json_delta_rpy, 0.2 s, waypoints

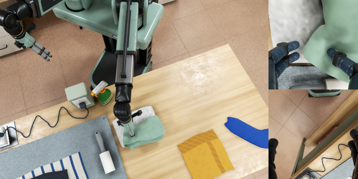R 440 -170 1136, 0 0 -100, 0 100 0, 126, tips 0 -75 146, 12 74 147, -12 74 147. L 569 389 963, 10 11 -99, 64 75 15, 50, tips 0 34 145, 12 -33 146, -12 -33 146. Camera 700 507 2008, -30 -16 -94, -41 91 -2

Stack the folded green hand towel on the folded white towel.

{"right": {"position": {"x": 0.2, "y": 0.2, "z": 0.0}}, "left": {"position": {"x": 3.0, "y": 3.5, "z": -0.7}, "rotation": {"roll": 0.9, "pitch": -0.8, "yaw": 0.1}, "grip": 0.30, "thumb": {"thumb_x": 0.0, "thumb_y": -11.2, "thumb_z": -1.9}, "index": {"index_x": 0.0, "index_y": 8.4, "index_z": -1.5}, "middle": {"middle_x": 0.0, "middle_y": 8.4, "middle_z": -1.5}}}
